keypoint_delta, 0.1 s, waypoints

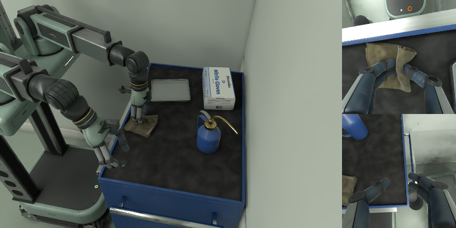R -147 620 470, 49 87 -9, -19 0 -98, 40, tips 0 -29 145, 12 28 147, -12 28 147. L -114 715 723, -1 100 -3, 38 3 93, 13, tips 0 16 146, 12 -13 147, -12 -14 146. Camera 733, 0 69 72, 100 0 0

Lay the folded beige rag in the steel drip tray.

R500500499500500506499500497t500499501i500501500m500501500 L499500497497499490507501514t500493500i500506500m500505500
